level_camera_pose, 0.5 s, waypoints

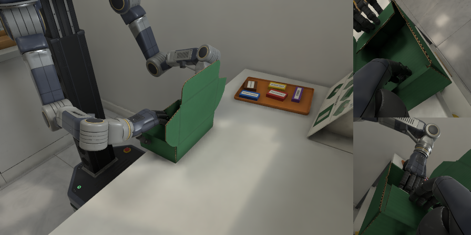R -90 493 630, 34 86 37, 59 -50 63, 60, tips 15 9 124, 21 84 125, 3 85 125, -13 85 122, -27 87 109. L 43 547 788, 9 100 -2, 58 -4 81, 96, tips 15 12 123, 21 -106 124, 4 -107 125, -13 -107 121, -28 -104 102. Base. Camera 565, -2 57 82, 100 4 0
R477623408534586537559450563060t500500500i500500500m500500500r500500500l500500500 L511637447509600498558496581096t500500500i500500500m500500500r500500500l500500500 B500500500

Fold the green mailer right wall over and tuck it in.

R479627406519596523561470574051t500506500i500494500m501494500r500492500l500492500 L511639447509600502559493581096i500499500m501504502r500500501
